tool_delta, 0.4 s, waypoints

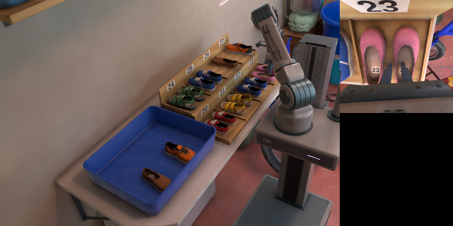R 462 1037 1653, -6 100 -6, 50 8 86, 22. Base. Camera 1076, -7 61 79, 99 12 0

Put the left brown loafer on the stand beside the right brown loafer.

R500500485500500500500 B500500500
